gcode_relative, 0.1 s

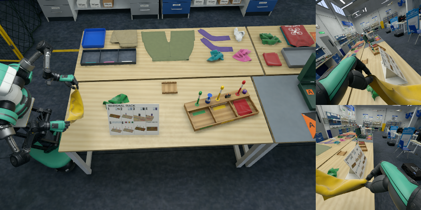R 508 -240 364, 24 53 -82, 96 -22 14, 0, tips 12 40 124, 17 51 125, 6 45 63, -10 43 56, -22 42 50. L 540 23 410, 39 -22 -89, -91 -21 -35, 0, tips 16 -39 123, 17 -52 124, 7 -45 63, -10 -43 56, -22 -42 51. Base. Camera 1102 -983 1725, 3 53 -84, 100 -4 0

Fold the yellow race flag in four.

T1 G91 G1 X-1.1 Y-2.2 Z-4.0 A0.2 B0.3 C0.2 S0.0
T2 G91 G1 X0.1 Y-1.9 Z4.5 A2.6 B-0.8 C1.4 S0.3
